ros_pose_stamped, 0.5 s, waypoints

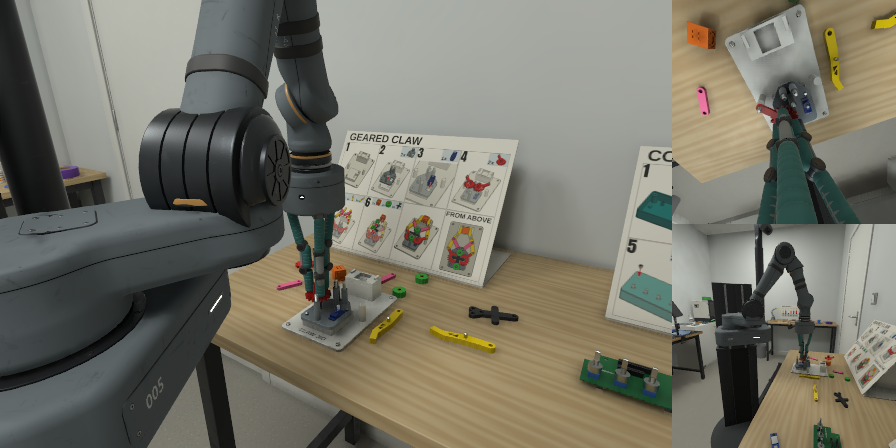R 230 352 70, 0 1 -100, 98 -17 -1, 14. Base. Camera 324 -262 399, -9 94 -34, 100 8 -4
pose: {position: {x: 0.2303, y: 0.3516, z: 0.0700}, orientation: {x: -0.766, y: -0.643, z: -0.002, w: 0.005}}
gripper: {position: 0.0142}
base: {forward: 0.0000, left: 0.0000, turn_left: 0.000}

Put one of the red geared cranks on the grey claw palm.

pose: {position: {x: 0.2302, y: 0.3513, z: 0.0593}, orientation: {x: -0.766, y: -0.643, z: -0.002, w: 0.005}}
gripper: {position: 0.0000}
